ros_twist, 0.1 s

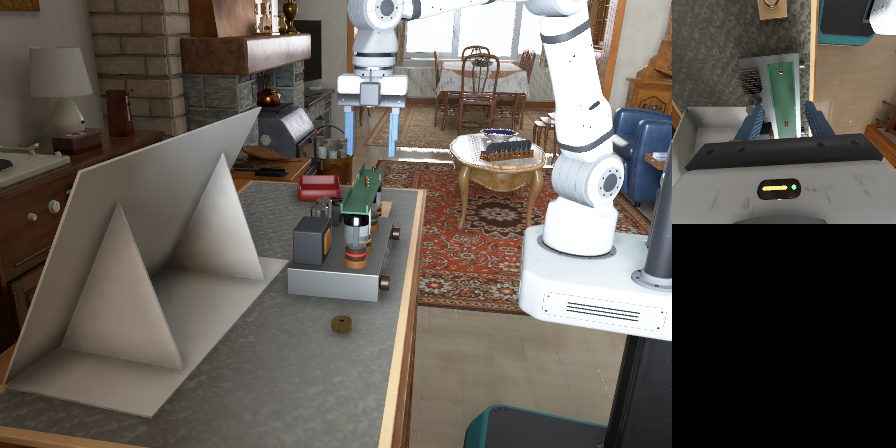R 443 361 1130, 0 -1 -100, -99 -14 0, 60. Camera 201 1258 1333, 30 -89 -34, -95 -32 0

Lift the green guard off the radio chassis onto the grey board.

twist: {linear: {x: 0.000, y: 0.000, z: -0.046}, angular: {x: 0.00, y: 0.00, z: 0.00}}
gripper: {position: 0.060}
